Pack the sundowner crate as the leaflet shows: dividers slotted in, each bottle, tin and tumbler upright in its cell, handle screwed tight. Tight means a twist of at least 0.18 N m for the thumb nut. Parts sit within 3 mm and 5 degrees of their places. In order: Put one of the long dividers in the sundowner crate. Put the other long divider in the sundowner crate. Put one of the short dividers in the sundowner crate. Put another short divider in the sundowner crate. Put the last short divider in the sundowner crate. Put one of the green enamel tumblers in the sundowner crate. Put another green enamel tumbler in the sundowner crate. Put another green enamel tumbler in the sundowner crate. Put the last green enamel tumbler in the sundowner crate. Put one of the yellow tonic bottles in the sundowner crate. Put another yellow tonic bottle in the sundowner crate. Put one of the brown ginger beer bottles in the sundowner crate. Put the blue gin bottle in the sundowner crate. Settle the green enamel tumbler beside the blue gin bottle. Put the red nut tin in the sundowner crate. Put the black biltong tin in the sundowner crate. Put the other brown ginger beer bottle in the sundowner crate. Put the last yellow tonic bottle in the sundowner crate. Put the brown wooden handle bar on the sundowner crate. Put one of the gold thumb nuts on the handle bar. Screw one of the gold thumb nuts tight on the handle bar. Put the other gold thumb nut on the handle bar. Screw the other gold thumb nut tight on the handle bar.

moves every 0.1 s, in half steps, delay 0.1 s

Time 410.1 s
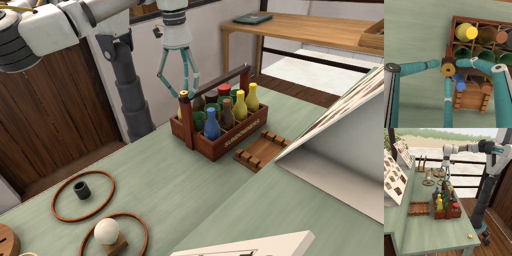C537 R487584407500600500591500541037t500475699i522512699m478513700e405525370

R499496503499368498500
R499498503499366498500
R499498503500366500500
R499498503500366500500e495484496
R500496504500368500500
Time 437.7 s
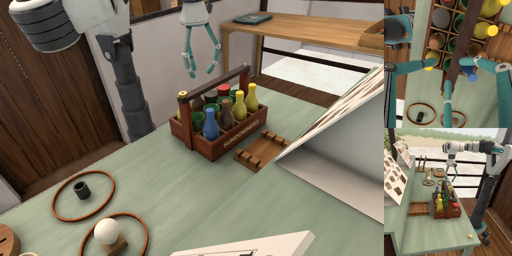C537 R500575428499600500548500412050t500468699i527516699m473515700e427518375

R544498576501456497500m501500500
R545496573501456497500t500501500m500500499e561496535
R544496572500458500500m500500499
R544496572500458500500m499500500
R544496572500456500500
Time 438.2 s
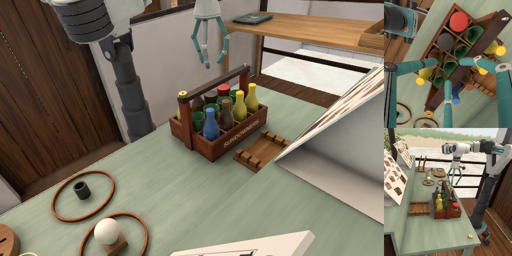C537 R510575444500600500574500433049t500469699i527516699m474516699e442518383

R544496572501456497500t500504499i494496499m505497499
R543496570501456497500t500501500i499499500m501500500
R543496570499458498500t500503500i496497499m505497499
R544496572500458500500t500499501i502501501m498501501
R544498572500456500500
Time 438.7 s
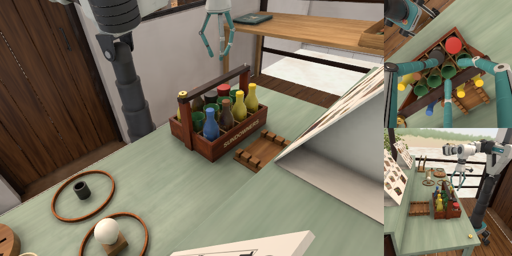C537 R520575459500600500592500461042t500472699i524513699m477514699e456518394

R542502573502456499500
R541506571501456497500t500499500
R538510570499458498500
R537514569499458498500
R538518566499456498500
